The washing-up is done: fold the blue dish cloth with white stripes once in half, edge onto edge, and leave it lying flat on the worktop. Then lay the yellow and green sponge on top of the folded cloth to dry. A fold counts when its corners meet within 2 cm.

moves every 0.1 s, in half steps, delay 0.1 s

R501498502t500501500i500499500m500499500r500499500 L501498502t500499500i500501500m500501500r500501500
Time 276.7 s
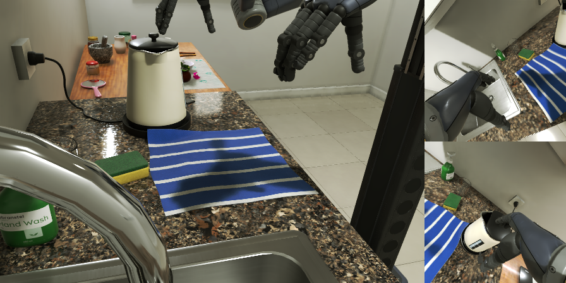C528 R486541463500600500403500475096t515488623i521606624m504606625r487607622l472604602e528537529 L538534369500600500597500525096t515512623i521394624m504394625r487393622l472396602e620535363

R519496499t500509501i500491501m500491500r500491500l500493504 L492510508t500491501i500509501m500509500r500509500l500507504
R546490491t500511501i500487501m500488500r500488500l500491505 L477528517t500489501i500513501m500512500r500512500l500509505
R566500476t500515501i500486501m500488500r500488500l501491504 L464548526t500485501i500514501m500512500r500512500l501509504
R577520460500498500500t500513500i500488500m500488500r500488500l501490504 L455564532500498500500t500487500i500512500m500512500r500512500l501510504
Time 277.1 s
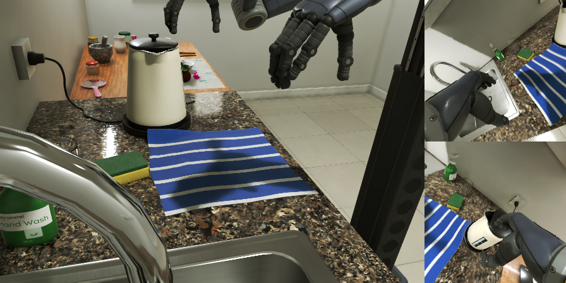C528 R492539461500600500403500476083t515498624i521594625m504596625r487597622l472597606e529538528 L535538371500600500597500525083t515502624i521406625m504404625r488403622l472403606e619537364

R571546450t500512500i500489500m500488500r500488500l500492503 L454574535t500487500i500511500m500512500r500512500l500508503
R555568448t500506500i500491500m500488500r500489500l500491502 L455578538t500494500i500509500m500512500r500511500l500509502e481536518
R535584451t500505500i500495500m500495500r500495500l500495500 L459580537t500495500i500505500m500505500r500505500l500505500
R517592457501498498500t500501500i500499500m500501500r500497500l500495499e522540493 L466582535t500499500i500500499m500499500r500504500l500505499
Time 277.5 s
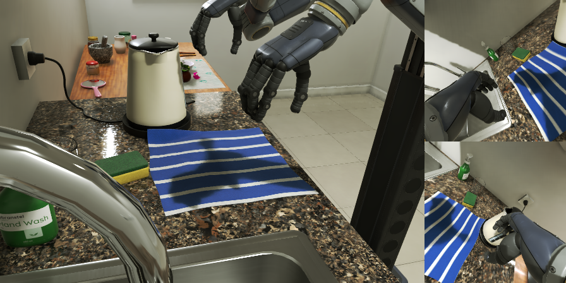C528 R505551450500600500403500475056t515510624i521581626m504582625r488582622l473585610e532544521 L525555378501600501597499525056t515489624i521419626m504418625r488417622l473415610e614544368

R505598466t500512499i500495499m500498499e522538502 L471584532500498500500t500488499i500505499m500501499r500502500
R495602472t500502500i500499500m500498500e523540506 L475586531t500498500i500501500m500502500
R489598479498498499500t500509499i500495499m500496499r500499500 L481584526t500491499i500506500m500504500
R485586486t500496500i500502500m500499500 L489578520499498502500t500504500i500498500m500501500
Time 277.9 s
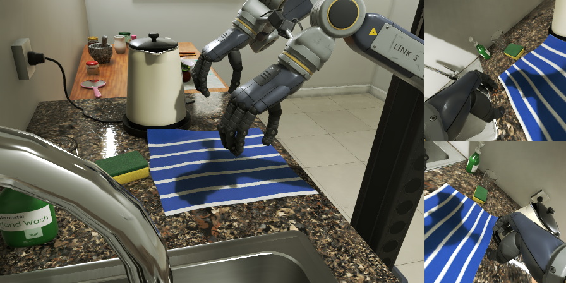C528 R505573442501600501404501474047t515517624i521578625m504580625r488581622l472582609e537553520 L518574384501600501597498526047t515483624i521422625m504419625r488420622l472418609e612554373

R484570492 L495566513i500498500
R486554496 L498550508
R492532500 L501530504e505508505
R498512501 L501510502498500499500e501498498
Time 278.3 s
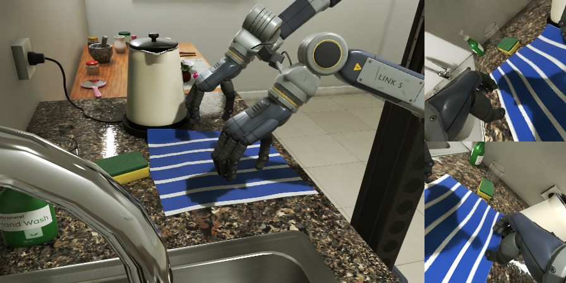C528 R502588440501600500404501473051t515514624i521579625m504580625r488580622l472582609e541558521 L517588387501600501596499527050t515486624i521420625m504420625r488420622l472418609e614562379

hold
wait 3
L503498503
R503496505 L503496505
L503496505
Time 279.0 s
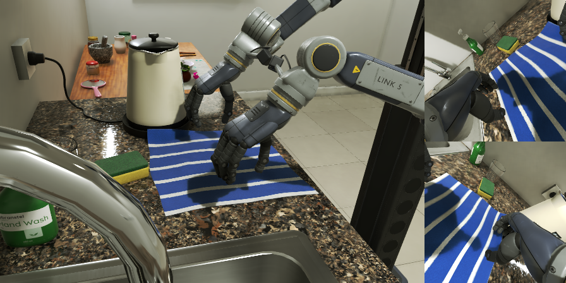C528 R502588439501600500404501473051t515514624i521579625m504580625r488580622l472582609e542559521 L517588386501600500596499527051t515486624i521420625m504420625r488420622l472418609e615561379

hold
hold
R499500502 L501500502
R496510501 L496510501
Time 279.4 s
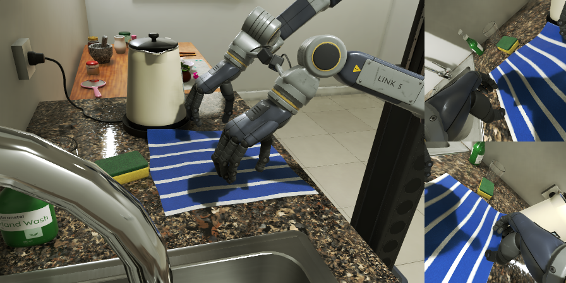C528 R502588440501600500404501473051t515514624i521579625m504580625r488580622l472582609e542559522 L517588387501600500596499527051t515486624i521420625m504420625r488420622l472418609e615561379

R492520500 L490520499
R493532502 L491532502
R495538503 L495538503
R498538501e503506503 L498538501
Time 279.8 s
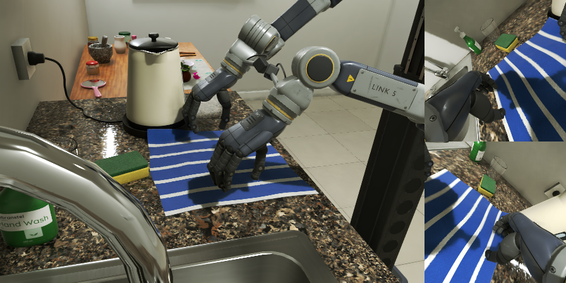C528 R500594440501600500404501473051t515514624i521580625m504580625r488580622l472582609e543560522 L515594386501600500596499527051t515486624i521420625m504420625r488420622l472418609e614563380

R499534502 L499532502
R501522502 L502520501
R501510502 L502510501
R501502502 L501504502
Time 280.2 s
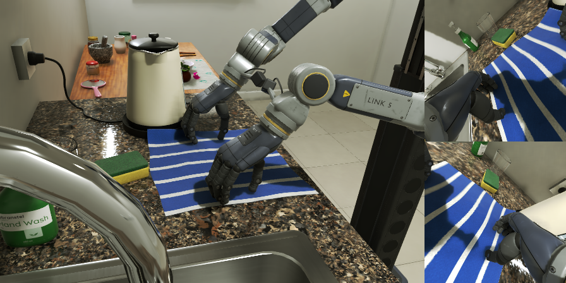C528 R500600439501600500404501473051t515514624i521580625m504580625r488580622l472582609e544562523 L514600386501600500596499527051t515486624i521420625m504420625r488420622l472418609e615566382

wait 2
Rm500500501
Lm500500501
Ri500500501
hold
L501502502
Rt500505500i500494499m500495500r500495500l500493500 Lt500495500i500505500m500505500r500505500l500507500
hold
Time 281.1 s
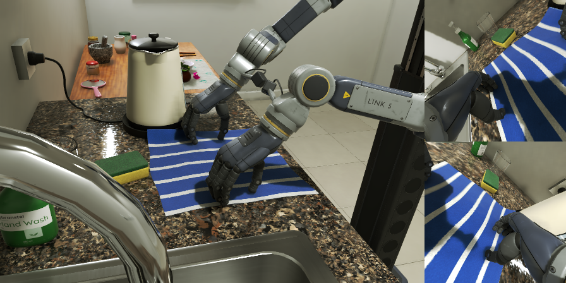C528 R500600439501600500404501473051t515514624i521579626m504579626r488580622l472582609e544562523 L514600386500600500596500527051t515486624i521420625m504420625r488420622l472418609e615566383

Ri500494500m500495500r500495500l500493500 Lt500495500i500505500m500505500r500505500l500507500
Rt500504500i500496500m500495500r500495500l500494500 Lt500496500i500504500m500505500r500505500l500506500
Rt500504500i500496500m500495500r500495500l500494500 Li500504500m500505500r500505500l500506500
Ri500495500m500495500r500495500l500494500 L504504501t500497500i500504500m500505500r500505500l500506500
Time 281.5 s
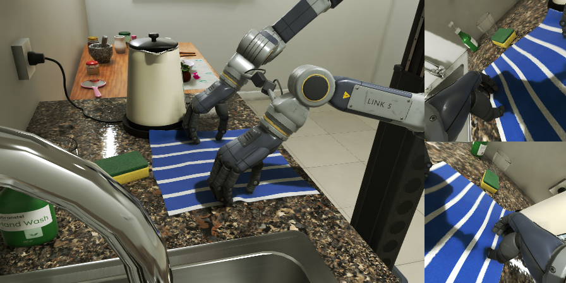C528 R500600439501600500404501473038t515519624i521572625m504573625r488573622l472572609e544562523 L514600386500600500596500527038t515480624i521426625m504427625r488427622l472428609e616566383

Rt500504500i500495500m500495500r500495500l500495500 Lt500496500i500504500m500504500r500505500l500505500
Rt500504500i500496500m500495500r500495500l500495500 Li500504500m500504500r500505500l500505500
Rt500504500i500495500m500495500r500495500l500495500 L501504502t500496500i500504500m500504500r500505500l500505500
Rt500504500i500495500m500495500r500495500l500495500 Lt500496500i500504500m500504500r500505500l500505500
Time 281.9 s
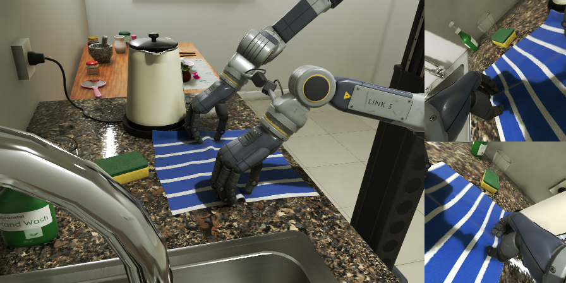C528 R500600439501600500404501473028t515524624i521567625m504566625r488567622l472566609e544562523 L514600386500600500596500527030t515477624i521431625m504432625r488433622l472434609e616566383

R501502502t500504500i500495500m500495500r500495500l500496500 Lt500496500i500504500m500504500r500505500l500504500
Rt500504500i500495500m500495500r500495500l500496500 Lt500496500i500504500m500504500r500505500l500504500
Rt500504500i500495500m500495500r500495500l500496500 Lt500496500i500504500m500504500r500505500l500504500
Rt500505500i500495500m500495500r500494500l501496500 Lt500495500i500504500m500504500r500505500l501504500
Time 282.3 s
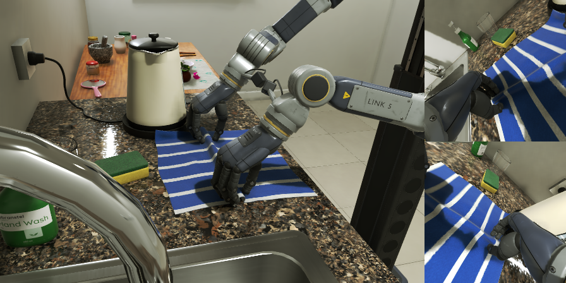C528 R500600439501600500404501473017t515528624i521561625m504560625r488561622l472560609e544562523 L514600386500600500596500527021t515473624i521436625m504437625r488439622l472440609e616566383

Rt500505500i500495500m500495500r500494500l501496500 Lt500495500i500504500m500504500r500505500l501504500
Rt500505500i500495500m500495500r500494500l500496500 Lt500495500i500504500m500504500r500505500l500504500
Rt500505500i500495500m500495500r500494500l500496500 Lt500495500i500504500m500504500r500505500l500504500
Rt499505500i500495500m500495500r500494500l500496500 L502502501t500495500i500504500m500504500r500506500l500504500
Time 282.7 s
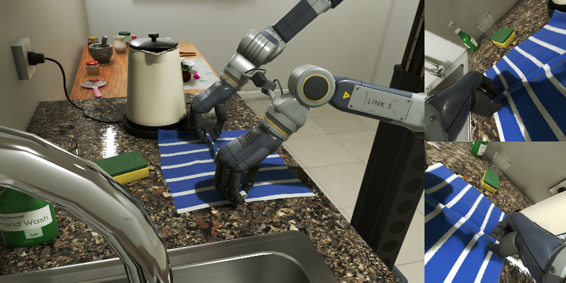C528 R500600439501600500404501473006t516534624i521554625m504554625r488553622l472555609e544562523 L514600386501600500596499527011t515468624i521441625m504442625r488446622l472445609e615566383

Rt499505500i500495500m500495500r500494500l500495500 Lt500495500i500504500m500504500r500506500l500504500
Rt500506500i500495499m500495500l500496500 Lt500495500i500504500m500504500r500505500l500504500
Rt500507500i500495499m500496500 L501504502t500495500i500504500m500504500
Rt501510497i499494498m500498499 Lt500495500i500504500m500504500
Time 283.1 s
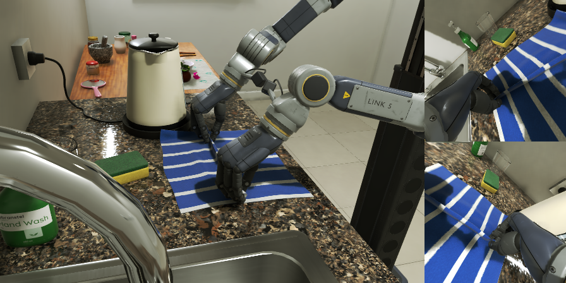C528 R500600439501600500404501473000t515536625i521550626m504549626r487547622l472550609e544562523 L515600386501600500596499527001t515463625i521446625m504447625r488452622l472450609e615566383

R499502502t503526490i498486494m501493496 Lt500494500i500504500m500504500
R499502502t505539480i497477489m501489494 Lt500494500i500505500m500505500
Rt506542476i499475487m501487493 L502504501t500498499i500506499
L502504501t501488496i500506498m500503498
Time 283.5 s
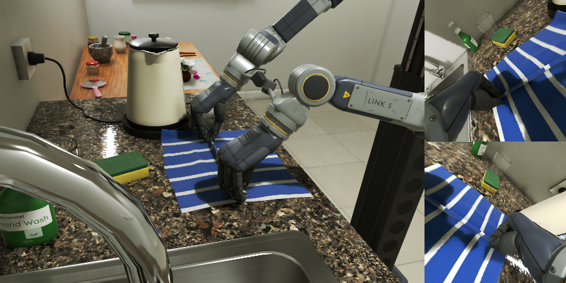C528 R500600439501600500404501473000t514538625i519549625m505549626r488547622l472549609e544562522 L514600386501600500596499527000t515462626i521447626m504449626r488453622l472451609e615566383

R501502502t506542476 Lt502471489i499515494m501507496
R501504502 Lt505458479i498521490m501511494
Lt506454475i496523488m501512493
Lt506454475
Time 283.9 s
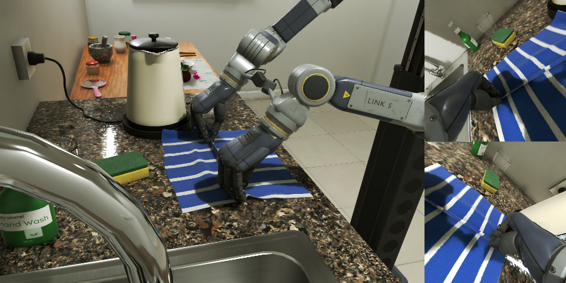C528 R500600439501600500404501473000t515538625i521550625m504548625r488547622l472549609e544562523 L515600387501600500596499527000t515460626i522448626m503451625r488453622l472451609e615566383

Ri497476487
Lm501513493
hold
hold
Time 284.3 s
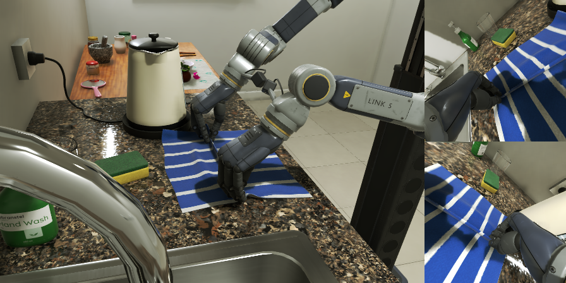C528 R500600439501600500404501473000t516539625i521550625m504547625r488547622l472549609e544562523 L515600386501600500596499527000t515458625i523446627m503450626r488453622l472451609e615566383

hold
hold
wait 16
R499490498 L499490496
R498474493 L496474491
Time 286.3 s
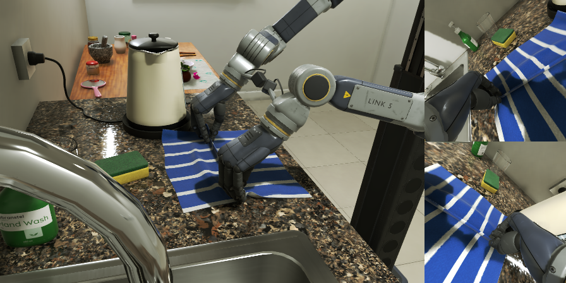C528 R500600439501600500404501473000t516539625i522550625m504547625r488547622l472549609e544562523 L515600386501600500596499527000t515458625i523446627m502452625r488453622l472451609e615566383

R491454487 L491454485
R488440484499500502500 L488440482499500502500
R480430482498500508500 L482430481498500508500
R474426479496500514500 L476426479496500514500e483468479
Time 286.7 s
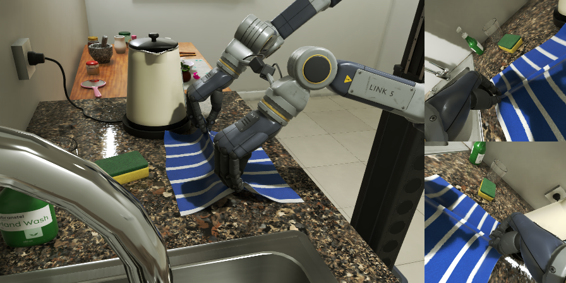C528 R497590436500600500404500473000t516539625i522550625m504547625r488547622l472549609e541558519 L512590383500600500596500527000t515457625i523446627m502452625r488453622l472451609e612562380

R468426479495500517500 L468426479495500517500e483468479
R466428481495500519500 L464428478495500519500
R461430482495502519500 L462432480494500517500
R459432483493502519500e484460483 L459432481493500519500
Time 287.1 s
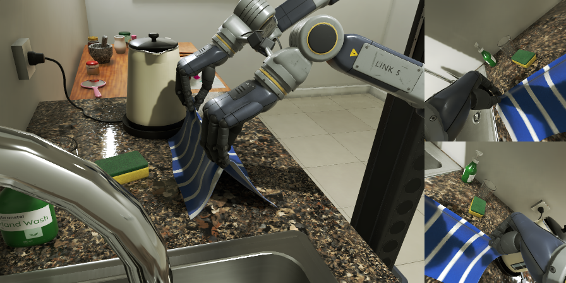C528 R489574430487599497405487473000t516539625i522550625m504547625r488547622l472549609e538550514 L504574377487599497595513527000t515457625i523446627m502452625r488453622l472451609e609556375

R459438483493500519500 L459438483495500519500
R462446486495500519500 L463444484495500519500
R470458490495500519500 L470456488495500519500
R479468493495500517500 L479468493495500517500
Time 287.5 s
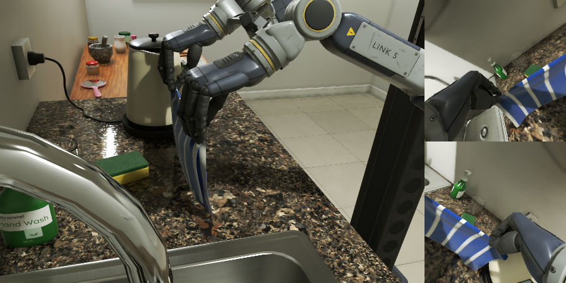C528 R480561426473596493407473475000t516539625i522550625m504547625r488547622l472549609e535543511 L494561373474596493593527526000t515457625i523446627m502452625r488453622l472451609e604551374

R490482499497500512500 L490484497495500511500
hold
hold
hold
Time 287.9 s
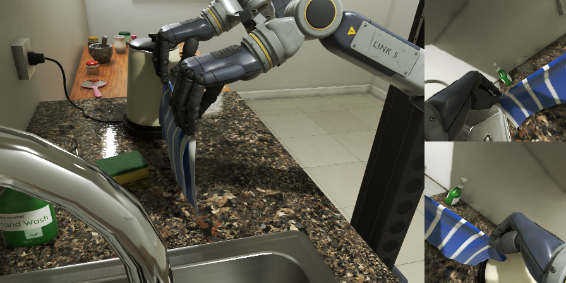C528 R477558425467594492409466475000t516539625i522550625m504547625r488547622l472549609e535542511 L492558372467594491591534525000t515457625i523446627m502452625r488453622l472451609e604552374

hold
hold
hold
hold
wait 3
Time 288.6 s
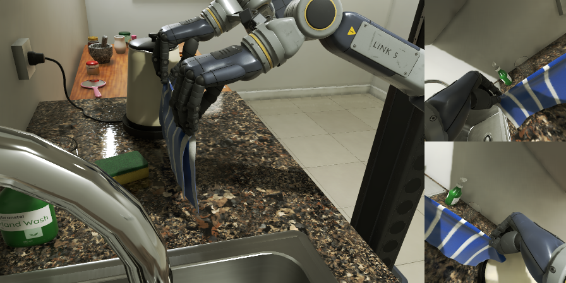C528 R477558425467594492409466475000t516539625i522550625m504547625r488547622l472549609e535542511 L492558372467594491591534525000t515457625i523446627m502452625r488453622l472451609e604552374

hold
hold
hold
hold
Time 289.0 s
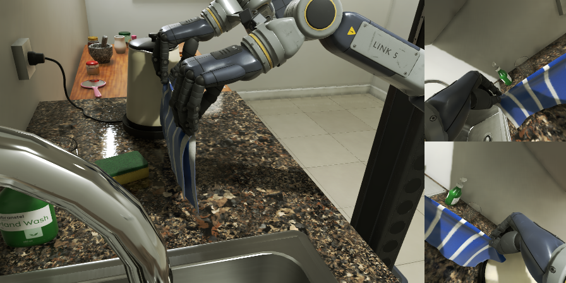C528 R477558425467594492409466475000t516539625i522550625m504547625r488547622l472549609e535542511 L492558372467594491591534525000t515457625i523446627m502452625r488453622l472451609e604552374

hold
hold
hold
hold
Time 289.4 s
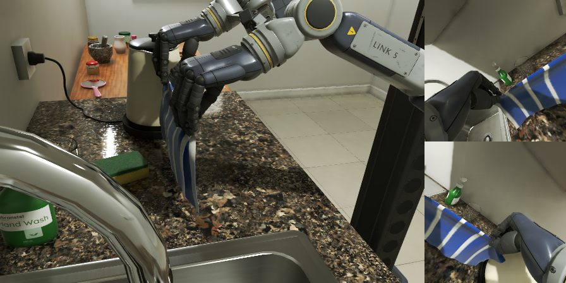C528 R477558425467594492409466475000t516539625i522550625m504547625r488547622l472549609e535542511 L492558372467594491591534525000t515457625i523446627m502452625r488453622l472451609e604552374

hold
hold
hold
hold
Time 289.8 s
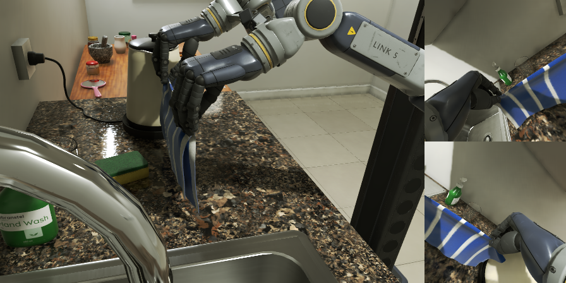C528 R477558425467594492409466475000t515539625i522550625m504547625r488547622l472549609e535542511 L492558372467594491591534525000t515457625i523446627m502452625r488453622l472451609e604552374

hold
hold
hold
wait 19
R516508508 L517508506
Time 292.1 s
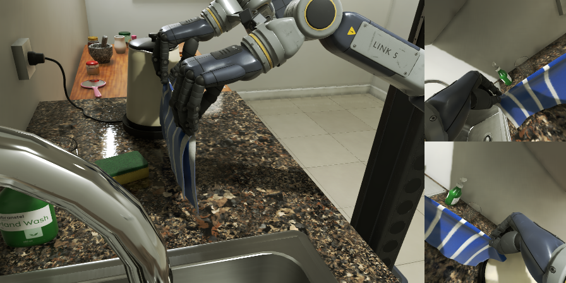C528 R477558425467594492409466475000t515539625i522550625m504547625r488547622l472549609e535542511 L492558372467594491591534525000t515457625i523446627m502452625r488453622l472451609e604552374

R532522512 L532520511
R544540515 L544538514e543534511
R550554515 L550554515e551542519
R549564517 L550564515e554550531
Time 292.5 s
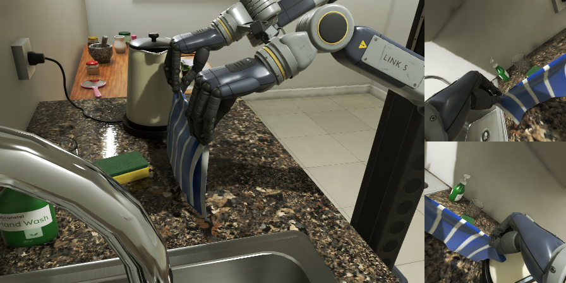C528 R484565427467594491409466475000t515539625i522550625m504547625r488547622l472549609e536547514 L499565374467594491591534525000t515457625i523446627m502452625r488453622l472451609e609557376

R547570516 L548570515e553550536
R545572516501500498500 L545572516501500498500
R545572516502500494500e520536518 L546570514501500496500
R545568516502500492500e518530517 L548568515502500492500
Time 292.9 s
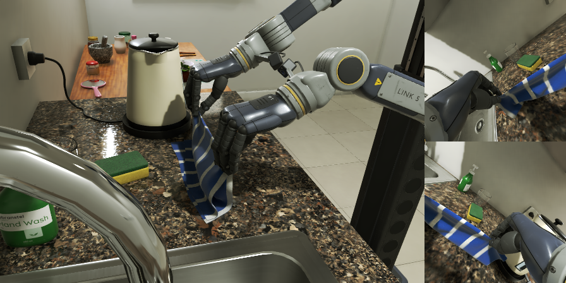C528 R494580430468594492409467475000t515539625i522550625m504547625r488547622l472549609e541557518 L509580377468594491591533525000t515457625i523446627m502452625r488453622l472451609e621568384

R547566516503500490500e521530516 L548566515503500490500
R545558516503500490500 L548558515503500488500
R542546515503500490500 L544546514503500488500
R534530513503500490500 L534530511503500490500
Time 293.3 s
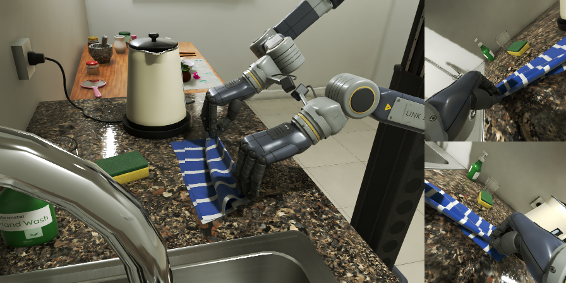C528 R505594433474596493407473475000t515539625i522550625m504547625r488547622l472549609e545563522 L519594380474596493593527526000t515457625i523446627m502452625r488453622l472451609e631575393

R523518508503500490500 L523518508503500490500
R511508505502500492500 L512506503
hold
hold
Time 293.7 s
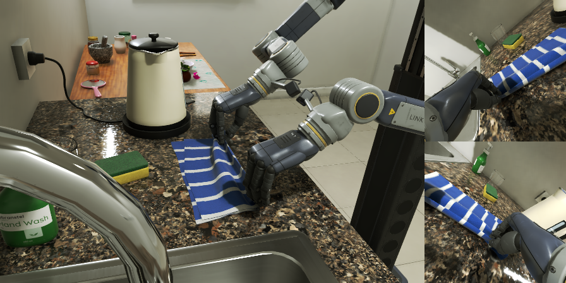C528 R509598434480598494406479474000t515539625i522550625m504547625r488547622l472549609e547566522 L523598381479598494594521526000t515457625i523446627m502452625r488453622l472451609e633576396

L503498503
hold
hold
hold
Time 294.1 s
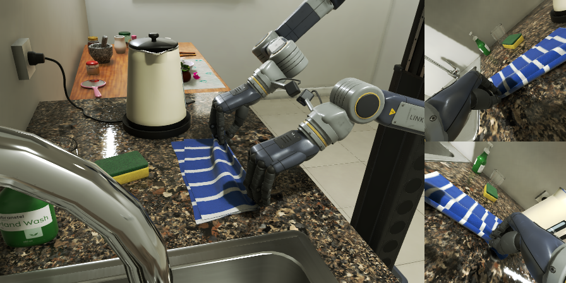C528 R509598434480598495406479474000t515539625i522550625m504547625r488547622l472549609e547566522 L524598381479598494594521526000t515457625i523446627m502452625r488453622l472451609e633576396

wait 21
R499482502499500502500 L498482499
R494464500499500504500 L494464498499500502500
R486446498499500504500 L486446496499500504500
R481434495498500506500e476470490 L479436494498500506500e476472459
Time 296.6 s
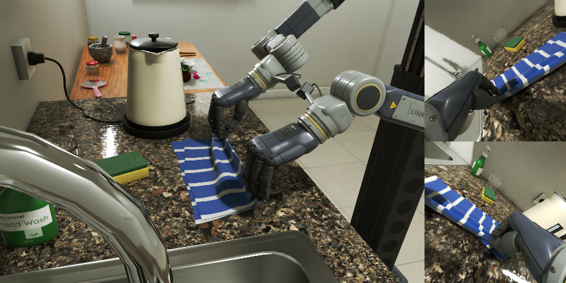C528 R508593434479598494406478474000t515539625i522550625m504547625r488547622l472549609e547565522 L522593381479598494594522526000t515457625i523446627m502452625r488453622l472451609e632575394

R473430493498500506500 L473432491498500506500e471466453
R467434491498500506500 L470432490498500508500e464466457
R461438490498500506500 L464436488498500508500
R457442489497500505500 L458440487497500505500
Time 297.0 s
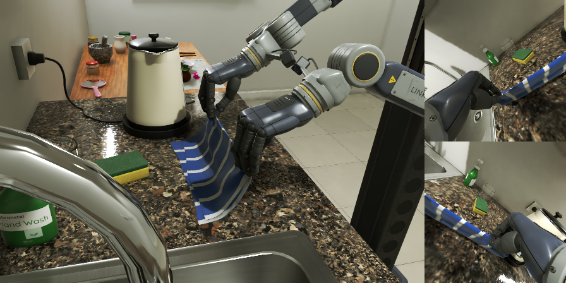C528 R501579431475596493407474475000t515539625i522550625m504547625r488547622l472549609e542558519 L516578378474596493593527526000t515457625i523446627m502452625r488453622l472451609e626569385

R452446487496500507500 L450446485497500505500
R446454486498500508500 L446456484498500508500
R440468484498500506500 L442468483498500508500
R440480484498500506500 L441480482498500506500e454470486
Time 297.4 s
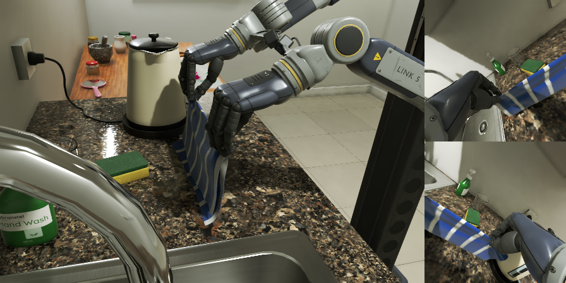C528 R489568428470595492408469475000t515539625i522550625m504547625r488547622l472549609e538551515 L504568375470595492592531525000t515456625i523446627m502452625r488453622l472451609e616561378

R452492487498498506500 L452492485498500506500e465478491
R467500491 L470500490
R484502498497500503500 L486502496
hold
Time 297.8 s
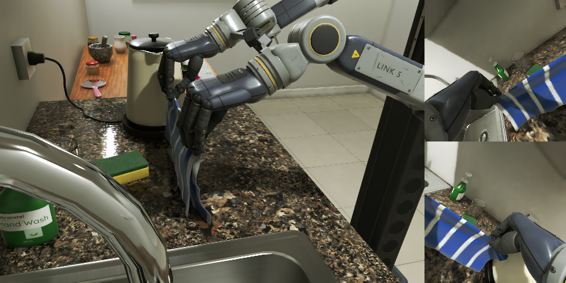C528 R480567424468594491409467475000t515539625i522550625m504547625r488547622l472549609e537547512 L494567372467594492591534525000t515456625i523446627m502452625r488453622l472451609e608557376

hold
hold
R501500504500500500500
hold
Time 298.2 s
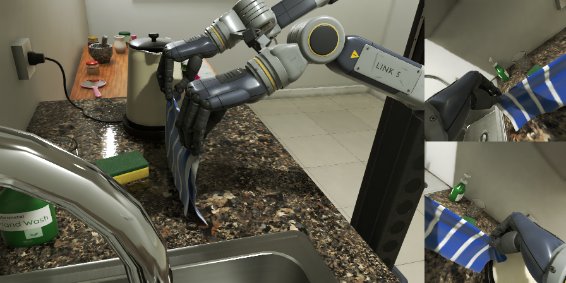C528 R479567425467594490409466475000t515539625i522550625m504547625r488547622l472549609e537547512 L494567372467594491591534525000t515456625i523446627m502452625r488453622l472451609e608557376

hold
hold
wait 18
R511506505 L511506505
R523514508 L523514508
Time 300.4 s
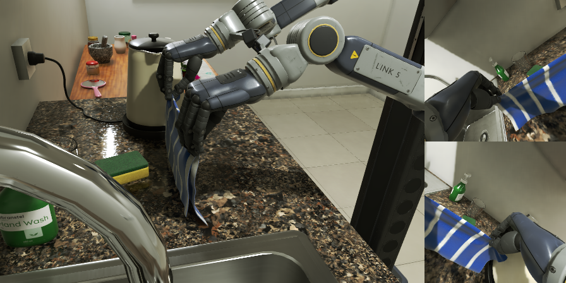C528 R479567425467594491409466475000t515539625i522550625m504547625r488547622l472549609e537547512 L494567372467594491591534525000t515456625i523446627m502452625r488453622l472451609e608557376

R536524513e505518514 L536522512
R545530516e508522519 L546528514
R549532517502500494500 L547532516502500494500
R547530516504500486500 L547532516503500488500
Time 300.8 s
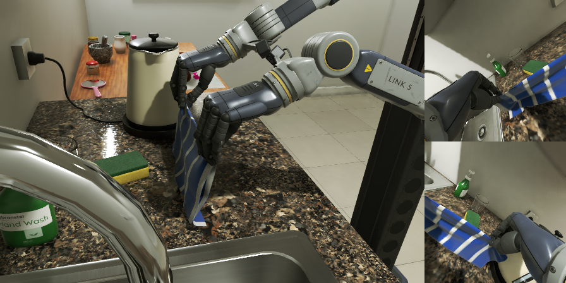C528 R488573427467594491409466475000t515539625i522550625m504547625r488547622l472549609e538551515 L502573374467594492591534525000t515456625i523446627m502452625r488453622l472451609e614562379

R545532516504500485500 L546532514504500485500
R544536515506500485500 L546534514505500483500
R544536515506500483500 L544536514505500483500e520504501
R544538515505500483500 L542538513505500483500
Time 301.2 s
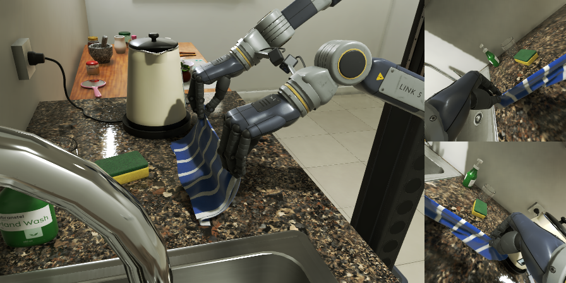C528 R498581430478597494406478474000t515539625i522550625m504547625r488547622l472549609e541556517 L512581377478597495594523526000t515456625i523446627m502452625r488453622l472451609e620566382

R540540513505500483500 L540540513505500483500
R534542513505500483500 L536542512505500483500
R524534510504500485500 L525534508505500483500
R513524507504500485500 L513522505504500485500
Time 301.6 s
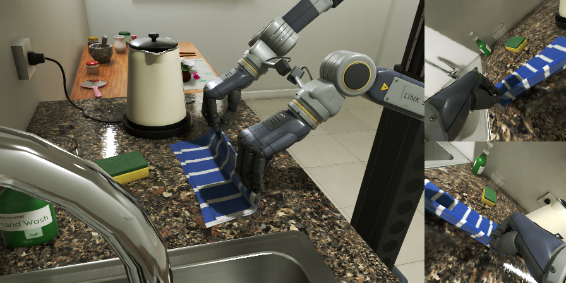C528 R506590432491600497404491474000t515539625i522550626m504547625r488547622l472549609e544560517 L521590379491600498596510527000t515456625i523446627m502452625r488453622l472451609e624568384

R505512503 L505510503501500490500
Re494492498 L504502501
hold
R501496504500500500500
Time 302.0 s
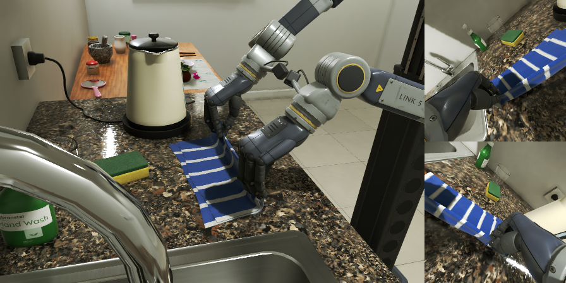C528 R507592432497600499404496474000t515540625i522550626m504547625r488547622l472549609e544560517 L522592379497600499596504527000t515456625i523446627m502452625r488453622l472451609e623567383

hold
hold
hold
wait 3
R498484501499500502500 L496486501499500502500
